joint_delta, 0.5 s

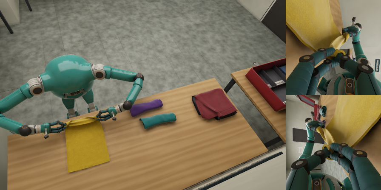R joints 47 85 -11 125 143 -43 101, 430 -117 872, 6 95 -30, 25 -30 -92, 0, tips 0 -14 145, 12 2 145, -12 -1 147. L joints 55 83 -18 116 146 -54 96, 445 129 874, -5 -95 -30, -28 -28 92, 0, tips 0 10 145, 12 -5 147, -12 8 143. Torso joints 281. Base. Camera 1097 113 2130, -48 27 -83, 37 92 8

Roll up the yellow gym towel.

R475460557508444469346500t500512495i500491496m500490494 L466463563510457478333500t500488495i500513494m500502499
